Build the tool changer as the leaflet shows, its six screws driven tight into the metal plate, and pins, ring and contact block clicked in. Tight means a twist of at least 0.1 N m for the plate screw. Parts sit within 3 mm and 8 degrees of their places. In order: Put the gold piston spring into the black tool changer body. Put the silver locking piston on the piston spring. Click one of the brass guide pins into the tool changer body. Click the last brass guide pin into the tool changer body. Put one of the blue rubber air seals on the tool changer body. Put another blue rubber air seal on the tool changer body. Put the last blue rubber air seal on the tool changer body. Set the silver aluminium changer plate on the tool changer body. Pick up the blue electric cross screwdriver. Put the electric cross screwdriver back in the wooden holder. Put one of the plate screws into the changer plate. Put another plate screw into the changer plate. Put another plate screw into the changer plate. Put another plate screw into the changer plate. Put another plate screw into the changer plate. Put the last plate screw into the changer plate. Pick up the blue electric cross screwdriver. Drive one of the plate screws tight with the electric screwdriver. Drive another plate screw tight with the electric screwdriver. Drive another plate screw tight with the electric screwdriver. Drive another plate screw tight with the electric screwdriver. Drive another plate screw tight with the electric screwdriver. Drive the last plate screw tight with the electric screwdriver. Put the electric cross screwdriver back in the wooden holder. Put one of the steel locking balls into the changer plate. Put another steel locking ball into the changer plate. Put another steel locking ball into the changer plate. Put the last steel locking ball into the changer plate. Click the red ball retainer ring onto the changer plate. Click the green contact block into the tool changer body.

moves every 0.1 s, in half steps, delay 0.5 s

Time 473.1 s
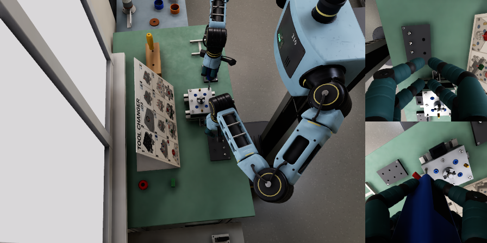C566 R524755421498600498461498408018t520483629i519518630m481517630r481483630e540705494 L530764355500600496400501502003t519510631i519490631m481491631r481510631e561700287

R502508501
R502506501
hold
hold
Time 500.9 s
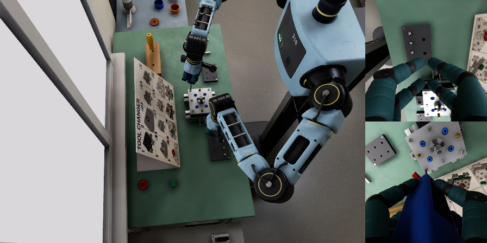C566 R504755416494600505462502408018t520484629i519518630m481516630r481483630e533704484 L530764355500600496400500502003t519510631i519490631m481491631r481510631e561700287

hold
hold
R502508501
hold
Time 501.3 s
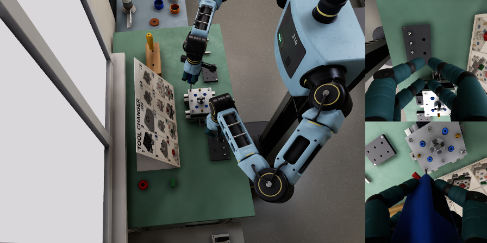C566 R504755416494600505462502408018t520484629i519518630m481516630r481483630e533704484 L530764355500600496400500502003t519510631i519490631m481491631r481510631e561700287

hold
hold
hold
R503508502
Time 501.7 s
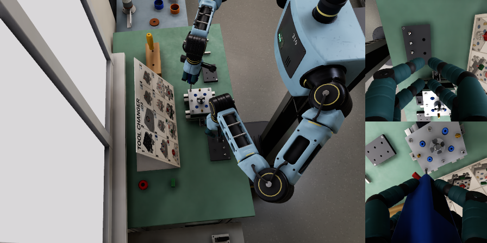C566 R504755416494600505462502408018t520484629i519518630m481516630r481483630e533704484 L530764355500600496400500502003t519510631i519490631m481491631r481510631e561700287

hold
hold
R502508501
hold
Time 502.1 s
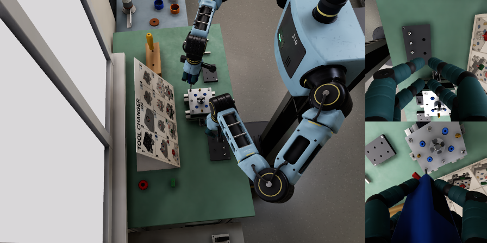C566 R504755416494600505462502408018t520484629i519518630m481516630r481483630e533704484 L530764355500600496400500502003t519510631i519490631m481491631r481510631e561700287

R500508503498500499500
hold
hold
hold
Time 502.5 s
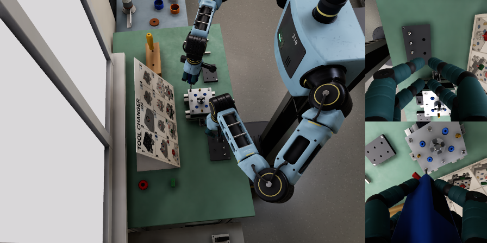C566 R504755416494600505462502408018t520484629i519518630m481516630r481483630e533704484 L530764355500600496400500502003t519510631i519490631m481491631r481510631e561700287

hold
R502508501
hold
hold
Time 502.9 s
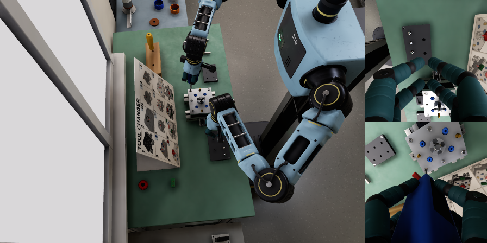C566 R504756416494600504462502408018t520484629i519518630m481516630r481483630e533704484 L530764355500600496400500502003t519510631i519490631m481491631r481510631e561700287

hold
hold
R502508501
hold
